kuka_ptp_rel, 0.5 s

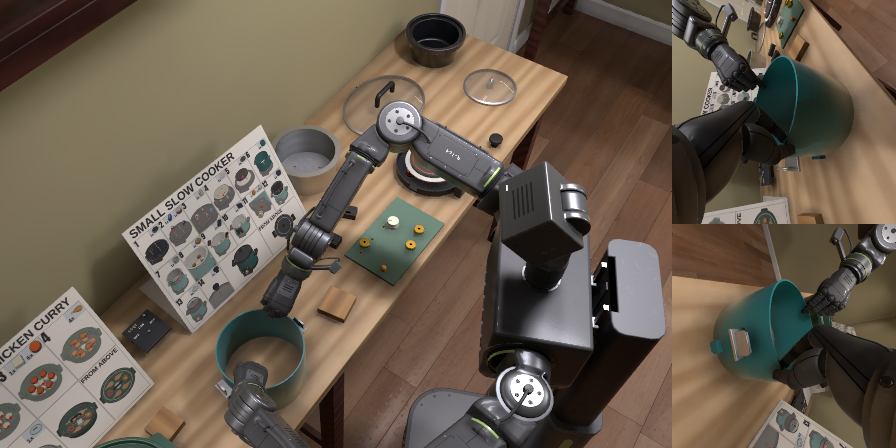R joints 110 23 -122 98 89 -22 -16, 558 16 120, 42 -3 -91, 7 100 0, 0, tips 13 34 104, 14 43 105, 5 36 54, -8 33 49, -18 33 44. L joints 97 56 -106 93 122 -43 -81, 571 199 118, 42 -3 -91, 7 100 0, 0, tips 13 -35 104, 14 -45 105, 5 -38 53, -8 -35 48, -18 -34 44. Torso joints 731. Base. Camera 281 700 1399, 12 -59 -80, -98 -20 0

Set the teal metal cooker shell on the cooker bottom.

R: PTP_REL {A1 4.13, A2 9.38, A3 3.04, A4 6.68, A5 7.51, A6 -5.20, A7 -9.36}
R: GRIP(0.4)
R: SET_thumb({thumb_x -0.9, thumb_y -5.7, thumb_z 3.3})
R: SET_index({index_x -0.6, index_y 4.8, index_z 2.8})
R: SET_middle({middle_x 0.0, middle_y 1.0, middle_z -0.7})
R: SET_ring({ring_x -0.9, ring_y 1.6, ring_z -2.2})
L: PTP_REL {A1 6.98, A2 -1.30, A3 -1.38, A4 7.68, A5 -5.42, A6 0.93, A7 14.12}
L: SET_ring({ring_x -1.0, ring_y -0.9, ring_z -0.7})
L: SET_little({little_x -0.3, little_y -0.9, little_z -1.0})
